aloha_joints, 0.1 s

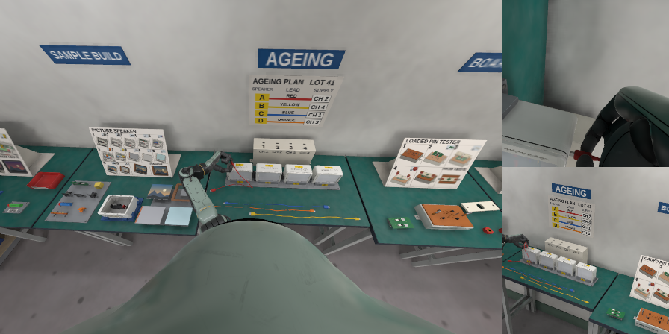R joints -33 25 60 -79 -84 25, 663 85 915, 2 -93 -37, 99 -4 16, 0, tips 22 42 129, 25 64 132, 9 54 76, -13 52 68. Torso joints 706. Base. Camera 102 -1 1676, 58 -1 -81, -2 -100 0
[-0.576, 0.437, 1.041, -1.374, -1.458, 0.441, 0.00, 0.022, 0.042, 0.129, 0.025, 0.064, 0.132, 0.009, 0.054, 0.076, -0.013, 0.052, 0.068, 0.706, 0.000, 0.000, 0.000]

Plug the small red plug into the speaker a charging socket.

[-0.574, 0.426, 1.080, -1.357, -1.456, 0.435, 0.00, 0.023, 0.047, 0.126, 0.026, 0.058, 0.129, 0.009, 0.054, 0.076, -0.013, 0.052, 0.067, 0.706, 0.000, 0.000, 0.000]
